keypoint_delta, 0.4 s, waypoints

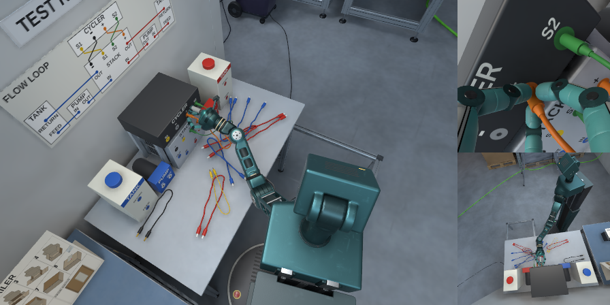R -229 968 765, -77 35 53, 33 93 -14, 14, tips 0 -11 147, 10 6 148, -19 11 152. Base. Camera 2055, -6 86 50, 100 6 0

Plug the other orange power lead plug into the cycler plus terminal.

R540469478498496500501505499t500498501i502501500m500500500 B500500500
